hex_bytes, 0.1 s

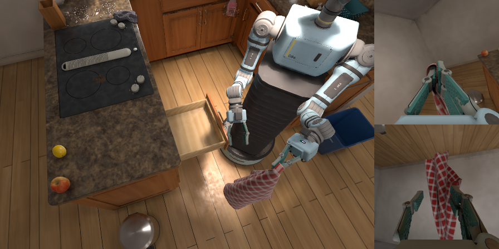R 238 899 353, 7 45 -89, 100 -2 7, 60. L 295 662 168, -80 0 -60, -54 42 73, 2. Camera 1970, 0 90 44, 100 0 0

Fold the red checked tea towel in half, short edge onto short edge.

80180680B8008008008048097FE80480E8007FFFFF
